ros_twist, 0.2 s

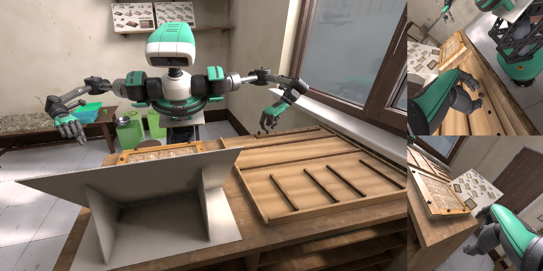R 425 -383 113, 35 33 -88, 64 60 48, 50, tips 15 2 124, 15 91 125, 6 44 74, -9 40 66, -21 40 59. L 333 435 61, 0 -1 -100, -10 99 -1, 24, tips 15 -27 124, 23 -66 126, 7 -66 125, -10 -40 66, -22 -39 60. Base. Camera 1098 70 476, -87 5 -49, 8 100 -4

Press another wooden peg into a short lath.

right_twist: {linear: {x: 0.000, y: 0.000, z: 0.000}, angular: {x: 0.00, y: 0.00, z: 0.00}}
right_gripper: {position: 0.050}
right_thumb: {thumb_x: 0.000, thumb_y: 0.000, thumb_z: 0.000}
right_index: {index_x: 0.000, index_y: 0.000, index_z: 0.000}
right_middle: {middle_x: 0.000, middle_y: 0.000, middle_z: 0.000}
right_ring: {ring_x: 0.000, ring_y: 0.000, ring_z: 0.000}
right_little: {little_x: 0.000, little_y: 0.000, little_z: 0.000}
left_twist: {linear: {x: 0.002, y: 0.000, z: 0.000}, angular: {x: 0.00, y: 0.00, z: 0.00}}
left_gripper: {position: 0.024}
left_thumb: {thumb_x: 0.000, thumb_y: 0.000, thumb_z: 0.000}
left_index: {index_x: 0.000, index_y: 0.000, index_z: 0.000}
left_middle: {middle_x: 0.000, middle_y: 0.000, middle_z: 0.000}
left_ring: {ring_x: 0.000, ring_y: 0.000, ring_z: 0.000}
left_little: {little_x: 0.000, little_y: 0.000, little_z: 0.000}
cmd_vel: {linear: {x: 0.000, y: 0.000}, angular: {z: 0.00}}
